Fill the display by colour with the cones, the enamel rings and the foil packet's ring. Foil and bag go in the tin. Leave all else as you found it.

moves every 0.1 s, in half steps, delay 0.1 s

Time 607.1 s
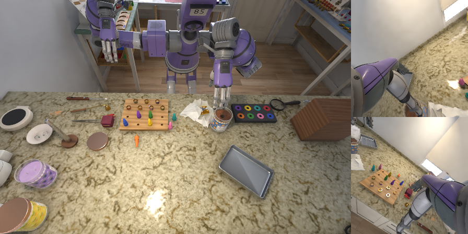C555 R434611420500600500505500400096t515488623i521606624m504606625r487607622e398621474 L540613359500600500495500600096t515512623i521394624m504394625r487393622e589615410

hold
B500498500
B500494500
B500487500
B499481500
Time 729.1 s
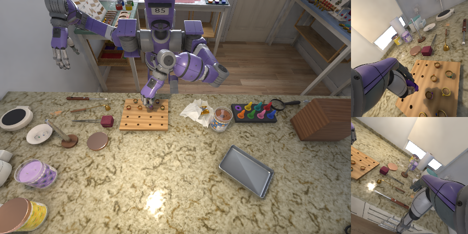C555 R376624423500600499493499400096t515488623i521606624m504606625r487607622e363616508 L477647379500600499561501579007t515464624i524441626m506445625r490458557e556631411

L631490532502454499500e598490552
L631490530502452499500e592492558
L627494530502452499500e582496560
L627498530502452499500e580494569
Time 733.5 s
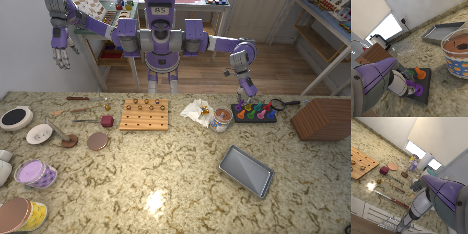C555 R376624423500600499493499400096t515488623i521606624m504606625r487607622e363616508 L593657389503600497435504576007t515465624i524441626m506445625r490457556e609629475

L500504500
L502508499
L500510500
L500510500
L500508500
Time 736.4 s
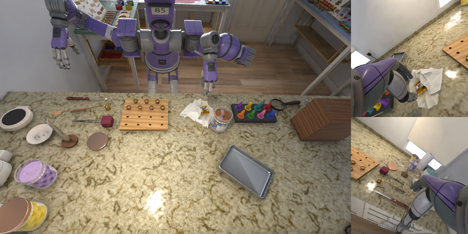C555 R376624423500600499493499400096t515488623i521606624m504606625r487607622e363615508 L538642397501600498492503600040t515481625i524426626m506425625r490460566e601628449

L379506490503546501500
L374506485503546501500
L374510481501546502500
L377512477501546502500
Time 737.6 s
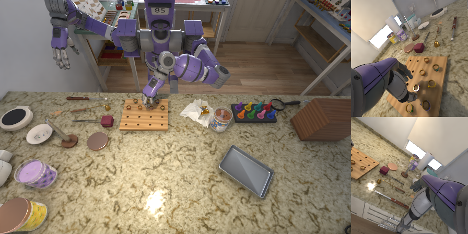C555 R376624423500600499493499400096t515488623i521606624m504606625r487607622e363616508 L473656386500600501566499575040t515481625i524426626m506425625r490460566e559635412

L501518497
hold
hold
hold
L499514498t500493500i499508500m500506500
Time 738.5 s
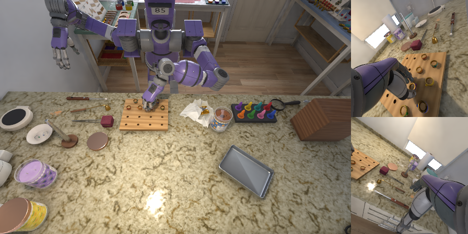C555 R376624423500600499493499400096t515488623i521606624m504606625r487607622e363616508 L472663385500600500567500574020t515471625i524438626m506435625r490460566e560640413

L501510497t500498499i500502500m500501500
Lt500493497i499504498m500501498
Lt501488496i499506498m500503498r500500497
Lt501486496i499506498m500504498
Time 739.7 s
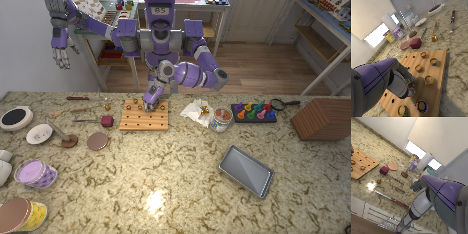C555 R376624423500600499493499400096t515488623i521606624m504606625r487607622e363616508 L473665385500600500567500574014t515468624i524440626m507438625r490460558e560642413

L523446508500490500500t502488496r500499498
L549442519500482500500e532460510
L583442528500472500500
L609448535500466500500t502488497r500498499
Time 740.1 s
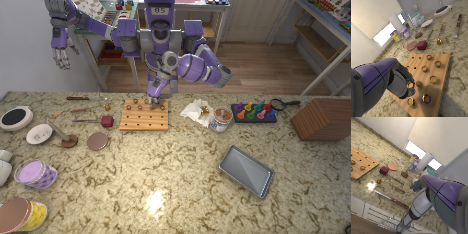C555 R376624423500600499493499400096t515488623i521606624m504606625r487607622e363616508 L480654387500600499559501580014t515468624i524440626m507438625r490458556e563636414

L625460535502458499500
L629474529502456499500
L625486522502454499500
L623494518502452499500e578488574
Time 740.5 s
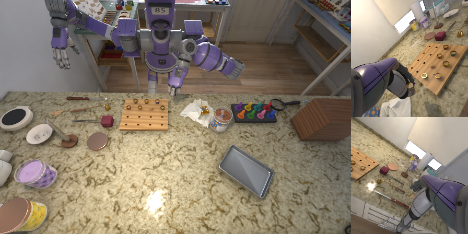C555 R376624423500600499493499400096t515488623i521606624m504606625r487607622e363616508 L506646393499600499533501594014t515468624i524440626m507438625r490457555e580631424

L624496516502452499500e573486581
L625498513502452499500
L626500507502452499500
L626502503502452499500
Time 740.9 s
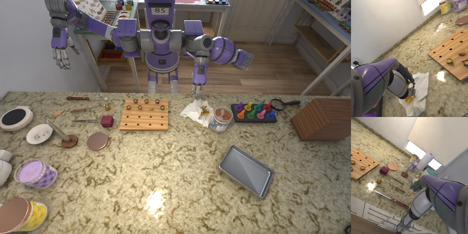C555 R376624423500600499493499400096t515488623i521606624m504606625r487607622e363616508 L532646396499600499498501600014t515468624i524440626m507438625r490457555e596629441

L630504497501452497500
L630504492501454497500
L630504489500456500500
L627502487499458498500
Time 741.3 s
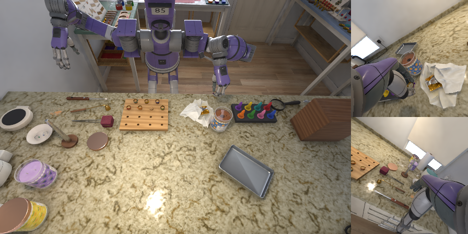C555 R376624423500600499493499400096t515488623i521606624m504606625r487607622e363616508 L560646396499600500464500593014t515468624i524440626m507438625r490457555e605629459

L619506484499462498500
L607510479499468498500
L589512475499474498500
L566510476501482497500
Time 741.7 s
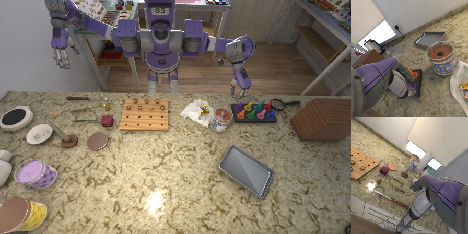C555 R376624423500600499493499400096t515488623i521606624m504606625r487607622e363616508 L584648392500600500441500581014t515468624i524440626m507438625r490457555e608629471

L542512482499488498500
L523514488499494498500
L509510495
L502504499500500500500
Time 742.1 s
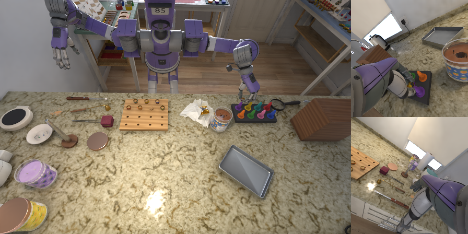C555 R376624423500600499493499400096t515488623i521606624m504606625r487607622e363616508 L592650389500600500435500576014t515468624i524440626m507438625r490457555e608629471

hold
Li499508497m499504499
L500502500
L499514498
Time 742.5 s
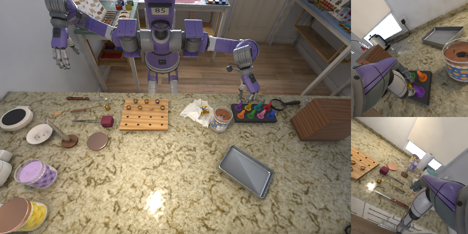C555 R376624423500600499493499400096t515488623i521606624m504606625r487607622e363616508 L592650389500600500435500576014t515468624i524440626m506438625r490457555e608629471

L499526498
L499530498
L501530497
L500528500
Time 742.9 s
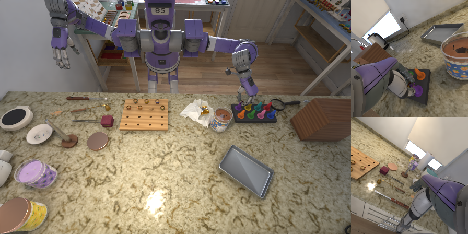C555 R376624423500600499493499400096t515488623i521606624m504606625r487607622e363616508 L592656388500600500435500576014t515468624i524441626m506438625r490457555e608630472

L500524500
L500516500
L502510499
L500506500
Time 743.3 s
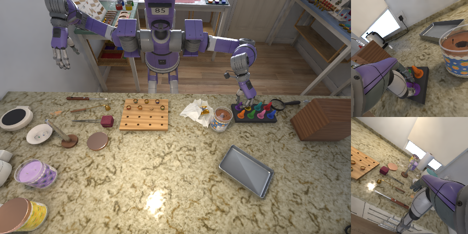C555 R376624423500600499493499400096t515488623i521606624m504606625r487607622e363616508 L592660388500600500435500576014t515468624i524441626m506438625r490457555e609630474

hold
L500500500
hold
Lt502491498i498506498m500503499
L501504502t501497499i499502499m500501499
L501508502t500501500i500499500m500499500
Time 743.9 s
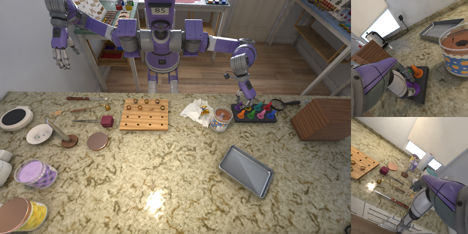C555 R376624423500600499493499400096t515488623i521606624m504606625r487607622e363616508 L592661388500600500435500576014t515468624i524440626m506438625r490457555e609630474

Lt500501500m500498500
L498496501t500501500i500498500m500498500
L500476500t500502500i500498500m500497500
L500458500t500506500i500493500m500495500r500501502
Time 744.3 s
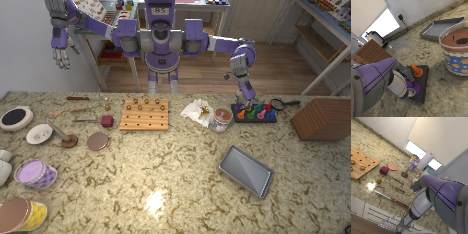C555 R376624423500600499493499400096t515488623i521606624m504606625r487607622e363616508 L593661388500600500435500576018t515470625i524439626m506437625r490457555e609630474

L489448501500504500500t500510500i500488500m500490500r500501505e499492485
L470448503500510500500r500501505e499490480
L441458504500522500500r500501505
L415470507500532500500m501498500r500501505
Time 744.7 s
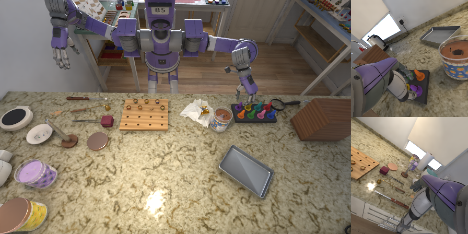C555 R376624423500600499493499400096t515488623i521606624m504606625r487607622e363615508 L590651389500600499438501578036t515479625i524428626m506428625r490458559e608629472

L401480510502540499500r500501504
L396486510500544500500r500501504
L390492511501548502500
L392496510501548502500
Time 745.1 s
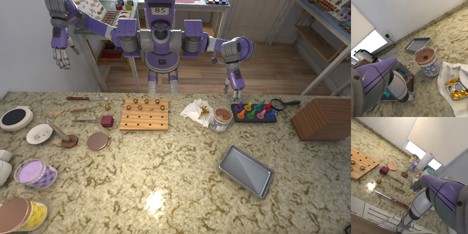C555 R376624423500600499493499400096t515488623i521606624m504606625r487607622e363616508 L570646390501600499461501592040t515481625i524426626m507426625r490459565e607629465

L401498505501548502500e487502459
L405498501501548502500e483498455
L405498501501548502500
L406500502500548500500
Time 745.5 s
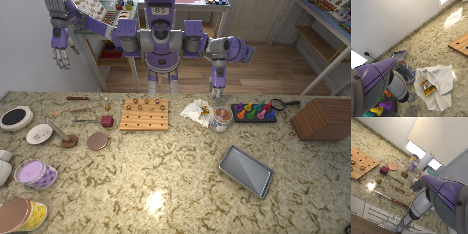C555 R376624423500600499493499400096t515488623i521606624m504606625r487607622e363616508 L548646392500600500496500600040t515481625i524426626m507426625r490459566e604629456

L410500505500548500500
L412500506501548502500
L414502505501548502500
L412504504501548502500
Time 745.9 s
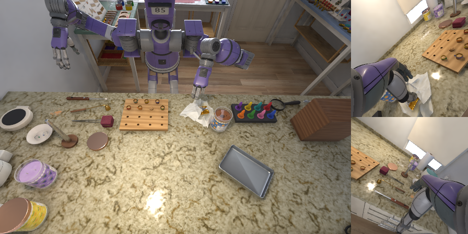C555 R376624423500600499493499400096t515488623i521606624m504606625r487607622e363615508 L529645393501600500531500595040t515481625i524426626m507426625r490459566e598631444

L408506506500548500500e459504445
L409508508500548500500
L405510510499546503500
L399514511499546503500
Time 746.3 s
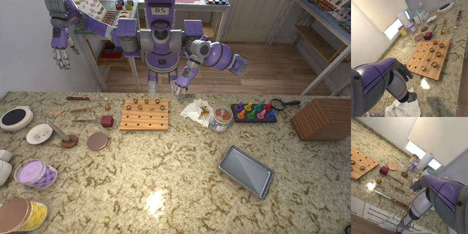C555 R376624423500600499493499400096t515488623i521606624m504606625r487607622e363616508 L509647394501600500562499578040t515481625i524426626m507426625r490459566e589632432

L397520507500544500500
L401528505500540500500
L423534505501530502500
L444540505501522502500
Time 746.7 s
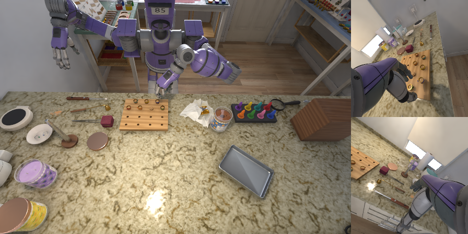C555 R376624423500600499493499400096t515488623i521606624m504606625r487607622e363616508 L488651396501600500584499554040t515481625i524426626m507426625r490459566e574636420

L470538503498514501500
L488530499498508501500
L497516499
hold
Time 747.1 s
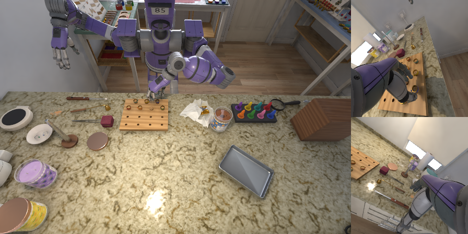C555 R376624423500600499493499400096t515488623i521606624m504606625r487607622e363616508 L480658397500600500590500544040t515481625i524426626m507426625r490459566e569641417

hold
hold
L502514499t500493500i499507500m500505500
L504528498t500488500i499512500m500511500
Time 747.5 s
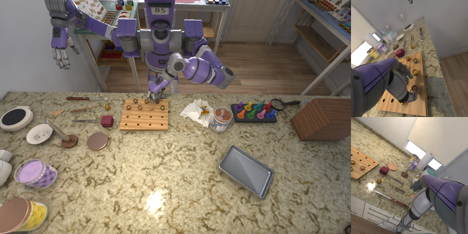C555 R376624423500600499493499400096t515488623i521606624m504606625r487607622e363616508 L480659397500600500590500543040t515481625i524426626m507426625r490459566e569641418

L502530499t500487500i500513500m500512500e511510508
L502524499t500488500i500509500m500512500e506510506
L500516500t500496500i500507500m500505500e505506504
L500508500t500499499i500503499m500501499
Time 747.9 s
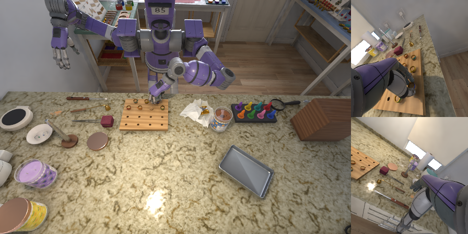C555 R376624423500600499493499400096t515488623i521606624m504606625r487607622e363616508 L480665396500600500590500543016t515469625i524438626m507438626r490459566e571644419

L501504497t501493497i499504498m499502498r500500499
Lt502488496i499505498m499503498r500500497
L500502500t502487496m500504498
Li499506498r500500497
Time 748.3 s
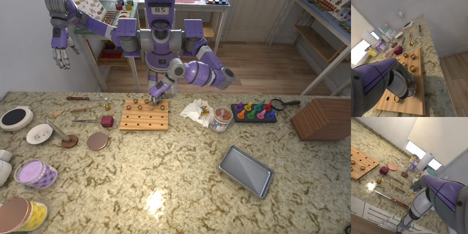C555 R376624423500600499493499400096t515488623i521606624m504606625r487607622e363615508 L480665396500600500590500543014t515468624i524439626m506438625r490459564e571644419

Lr500500497
Lt501489497m500505499
Lr500500497
hold
L500498500r500499497
L502482499
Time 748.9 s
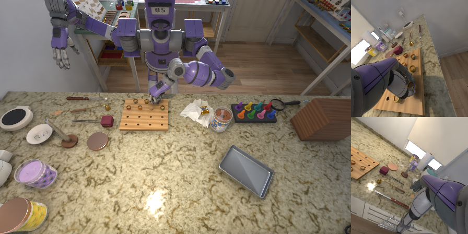C555 R376624423500600499493499400096t515488623i521606624m504606625r487607622e363615508 L480665396500600500590500544014t515468624i524440625m507438625r490459560e571644419

L509462500500498500500
L530446505500492500500r500499498
L558442510500486500500
L591450513500480500500
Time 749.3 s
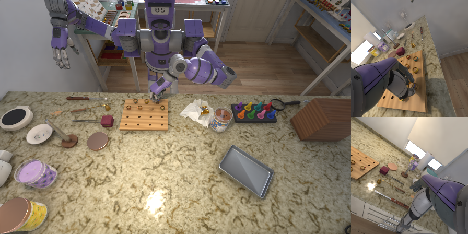C555 R376624423500600499493499400096t515488623i521606624m504606625r487607622e363615508 L483659397500600500589500546014t515468624i524440625m507438625r490458557e572640419

L614460514500474500500
L626470512502470499500
L632476509502468499500
L633480504502466499500
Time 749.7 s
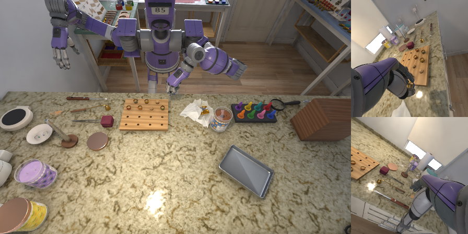C555 R376624423500600499493499400096t515488623i521606624m504606625r487607622e363616508 L505649399500600499579501561014t515468624i524440625m507438625r490458556e589636432

L632484500502464499500e572478614
L633490495500460500500
L634492488500460500500
L636494482501460497500
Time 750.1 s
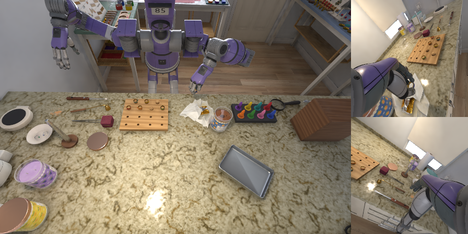C555 R376624423500600499493499400096t515488623i521606624m504606625r487607622e363616508 L533646399499600500560501580014t515468624i524440625m507438625r490458556e604632456

L635496478501460497500
L629500479499460498500
L627504480500458500500
L626504478500458500500
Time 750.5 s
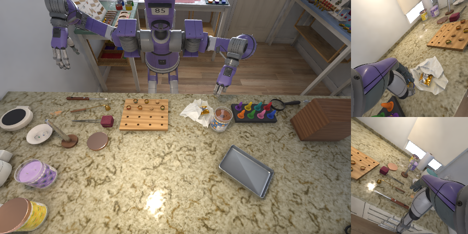C555 R376624423500600499493499400096t515488623i521606624m504606625r487607622e363616508 L562645395500600500535500594014t515468624i524440625m507438625r490458556e609628474

L627502475501460497500
L630500472501462497500
L630500467499462498500
L630504467499464498500
